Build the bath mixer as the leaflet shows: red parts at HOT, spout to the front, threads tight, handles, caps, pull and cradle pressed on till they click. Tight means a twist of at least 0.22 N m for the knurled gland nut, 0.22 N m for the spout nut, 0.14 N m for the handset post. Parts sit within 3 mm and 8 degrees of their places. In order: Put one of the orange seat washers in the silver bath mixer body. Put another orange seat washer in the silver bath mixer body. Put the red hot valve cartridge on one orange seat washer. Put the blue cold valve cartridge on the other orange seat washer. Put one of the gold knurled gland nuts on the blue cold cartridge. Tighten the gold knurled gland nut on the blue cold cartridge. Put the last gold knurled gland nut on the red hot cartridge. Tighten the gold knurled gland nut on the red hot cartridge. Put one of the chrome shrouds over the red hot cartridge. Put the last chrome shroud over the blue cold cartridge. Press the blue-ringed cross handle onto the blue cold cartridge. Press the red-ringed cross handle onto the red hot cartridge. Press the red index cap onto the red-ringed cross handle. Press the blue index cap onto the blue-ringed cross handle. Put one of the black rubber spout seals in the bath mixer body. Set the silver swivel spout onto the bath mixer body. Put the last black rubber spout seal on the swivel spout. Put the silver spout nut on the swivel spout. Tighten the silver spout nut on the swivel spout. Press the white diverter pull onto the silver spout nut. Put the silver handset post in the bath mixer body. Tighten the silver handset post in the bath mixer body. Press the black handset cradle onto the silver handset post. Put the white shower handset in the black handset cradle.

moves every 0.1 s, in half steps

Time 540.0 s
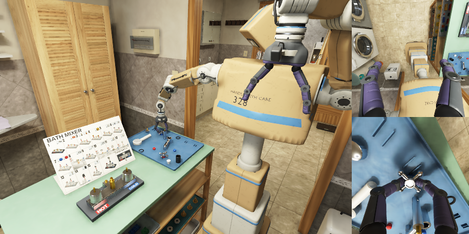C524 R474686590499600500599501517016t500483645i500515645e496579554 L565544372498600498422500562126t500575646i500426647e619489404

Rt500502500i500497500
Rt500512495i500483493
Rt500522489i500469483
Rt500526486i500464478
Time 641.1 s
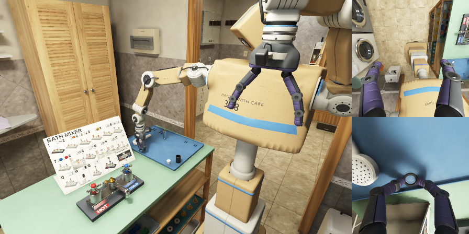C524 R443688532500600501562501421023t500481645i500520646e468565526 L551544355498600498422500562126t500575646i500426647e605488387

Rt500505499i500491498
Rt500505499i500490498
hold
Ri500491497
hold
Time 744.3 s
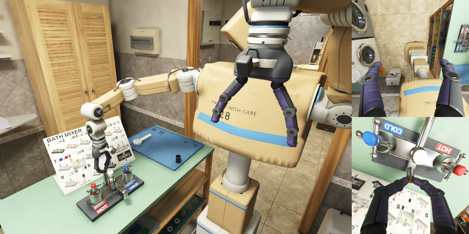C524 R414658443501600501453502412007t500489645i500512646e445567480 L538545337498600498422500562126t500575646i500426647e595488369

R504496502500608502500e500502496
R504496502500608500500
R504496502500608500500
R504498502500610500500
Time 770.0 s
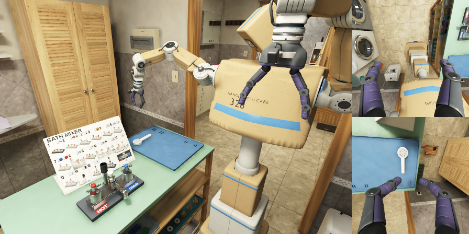C524 R438618563490599514421484559039t500472646i500527647e495529552 L561545366498600498421500562126t500575646i500426647e616488395

B488500500
hold
hold
hold
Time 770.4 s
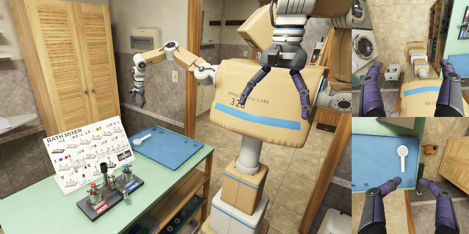C524 R438618563490599514421484559039t500472646i500527647e496529554 L561545366498600498421500562126t500575646i500426647e618488398

hold
hold
R506512503
R504532500
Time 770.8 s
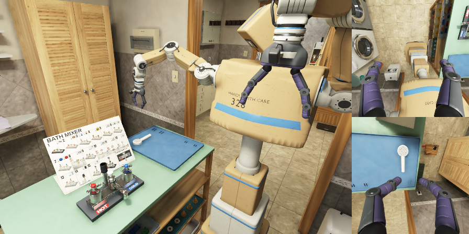C524 R439620564490599514421484559039t500472646i500527647e496529555 L562545367498600498421500562126t500575646i500426647e619488398

R502550498
R502560500
R504566502
R506564503
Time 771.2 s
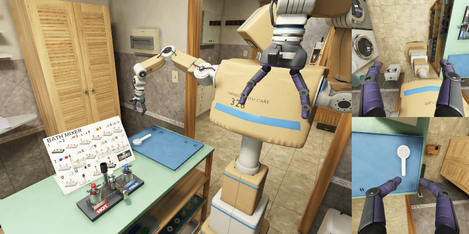C524 R438634564490599514421484559039t500472646i500527647e493536554 L562545366498600498421500562126t500575646i500426647e618488398

R506564501
R508568501
R506566501
R504566502
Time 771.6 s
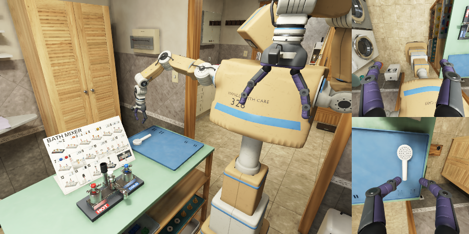C524 R439649564490599514421484559039t500472646i500527647e489543552 L562545366498600498421500562126t500575646i500426647e618488398

R504566502
R504564504500502502500
R504564502
R506566501
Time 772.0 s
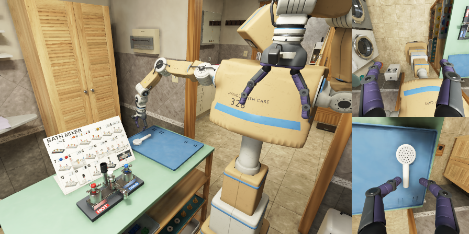C524 R439664565490599514421484560039t500472646i500527647e484551548 L562545366498600498421500562126t500575646i500426647e618488398

R506566503
R504562502
R504550502
R504536502
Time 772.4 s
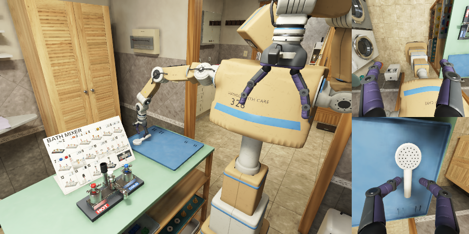C524 R439677565490599514421484560039t500472646i500527647e480562542 L562545366498600498421500562126t500575646i500426647e618488398

R504522502
R506514499
hold
hold
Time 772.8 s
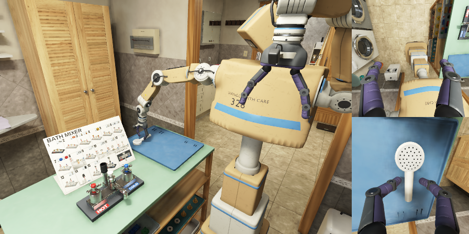C524 R440681565490598514421483560039t500472646i500527647e480566540 L562545366498600498421500562126t500575646i500426647e619488398

hold
R502496500
R502498500
R504510500
R504520500t500505500i500495500
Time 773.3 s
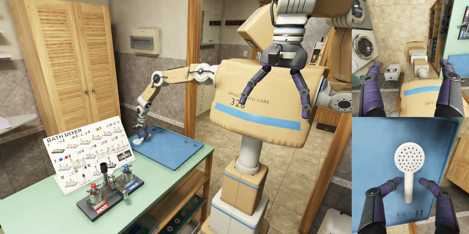C524 R440682565490599514421483560039t500472646i500527647e480568540 L562545366498600498421500562126t500575646i500426647e618488398

R504526500t500506499i500491498
R502524502t500504500i500496500
R504512502t500508498i500488497
R504502500t500499500i500501500
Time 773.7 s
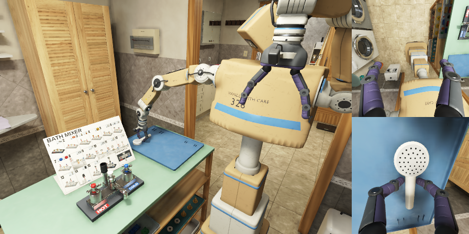C524 R440687565490599514421484560022t500480645i500518645e481574538 L562545366498600498421500562126t500575646i500426647e618488398

Rt500498501i500503501
Rt500501500i500497500
Rt500512496i500481493
R502498500t500520492i500468485
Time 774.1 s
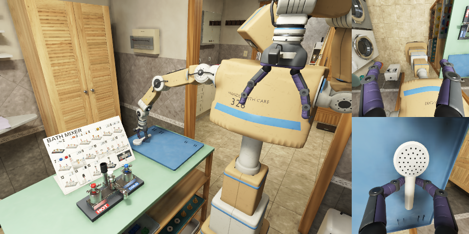C524 R440687565490599514421484560018t500482644i500516645e481574538 L562545366498600498421500562126t500575646i500426647e618488398

Rt500522490i500467483
Rt500523490i500468483
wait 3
R504486500
R504472500
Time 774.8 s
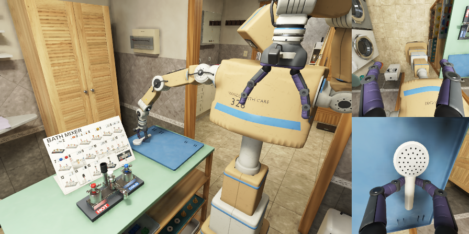C524 R439686565490598514421483560017t500482644i500516645e481573538 L562545366498600498421500562126t500575646i500426647e618488398

R504452498
R504434498
R504428500
R502432502
